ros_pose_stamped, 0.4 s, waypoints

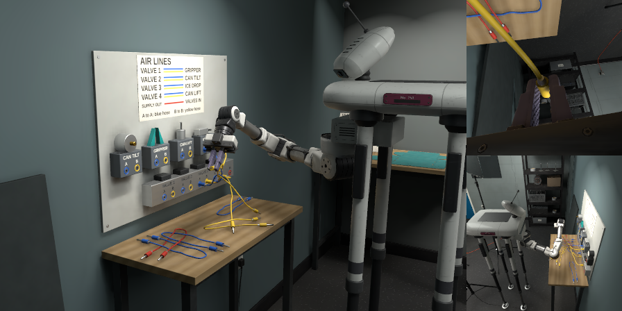R 594 279 1147, -11 65 -75, -98 -17 0, 14. Base. Camera -270 1587 1491, 50 -84 -19, -86 -51 0
pose: {position: {x: 0.5945, y: 0.2787, z: 1.1472}, orientation: {x: -0.717, y: 0.601, z: 0.270, w: 0.228}}
gripper: {position: 0.0136}
base: {forward: 0.0000, left: 0.0000, turn_left: 0.000}

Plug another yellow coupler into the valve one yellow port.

pose: {position: {x: 0.6095, y: 0.3206, z: 1.1705}, orientation: {x: -0.719, y: 0.599, z: 0.268, w: 0.228}}
gripper: {position: 0.0003}
base: {forward: 0.0000, left: -0.0001, turn_left: 0.000}
